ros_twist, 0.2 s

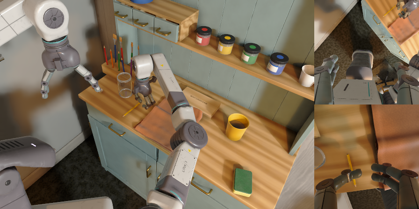R 743 -298 873, -1 1 -100, -79 -62 1, 18, tips 0 -18 130, 12 17 130, -12 17 130. L 486 -71 1231, 0 0 -100, 0 -100 0, 126, tips 0 75 145, 12 -74 147, -12 -74 147. Camera -78 -240 1727, 68 -11 -72, -14 -99 2

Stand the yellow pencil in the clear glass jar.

right_twist: {linear: {x: 0.115, y: 0.078, z: -0.034}, angular: {x: -0.01, y: -0.03, z: 0.37}}
right_gripper: {position: 0.018}
right_thumb: {thumb_x: 0.000, thumb_y: 0.000, thumb_z: 0.000}
right_index: {index_x: 0.000, index_y: 0.000, index_z: 0.000}
right_middle: {middle_x: 0.000, middle_y: 0.000, middle_z: 0.000}
left_twist: {linear: {x: 0.001, y: 0.002, z: 0.000}, angular: {x: 0.00, y: 0.00, z: 0.00}}
left_gripper: {position: 0.126}
left_thumb: {thumb_x: 0.000, thumb_y: 0.000, thumb_z: 0.000}
left_index: {index_x: 0.000, index_y: 0.000, index_z: 0.000}
left_middle: {middle_x: 0.000, middle_y: 0.000, middle_z: 0.000}
